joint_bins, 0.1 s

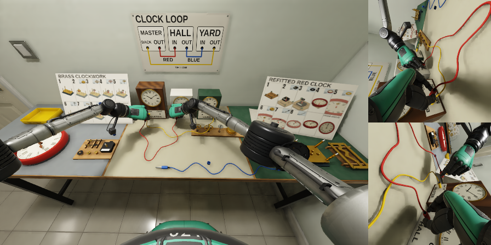R joints 67 3 -75 36 95 -34 -91, 668 50 874, 58 2 -82, -4 100 0, 8, tips 16 30 124, 15 63 126, 7 43 67, -10 43 59, -22 41 54. L joints 66 48 -80 69 119 -36 -109, 625 227 899, 60 -1 -80, 2 100 0, 2, tips 16 -34 124, 16 -58 125, 7 -45 64, -10 -43 57, -21 -41 52. Torso joints 330. Base. Head 0 42. Camera 104 1 1389, 71 0 -71, 0 -100 0

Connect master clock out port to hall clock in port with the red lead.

130 135 116 142 125 136 144 17 128 128 128 128 126 128 128 128 130 128 128 130 128 127 130 128 128 128 127 128 128 127 0 128 128 128 128 128 128 128 128 128 128 128 128 128 128 128 128 128 128 128 128 128
